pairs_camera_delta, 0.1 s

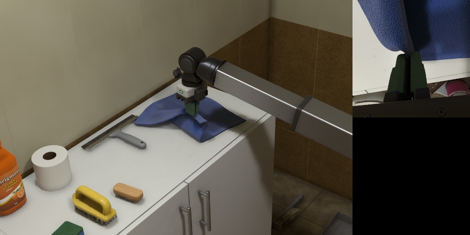R 53 -26 1976, 0 86 52, 76 -34 55, 4. Camera 1165, -6 -83 -55

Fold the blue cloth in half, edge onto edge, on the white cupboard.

position x=+35 y=-17 z=+23 rotation rx=-1.8 ry=-1.2 rz=+2.9 grip=-4
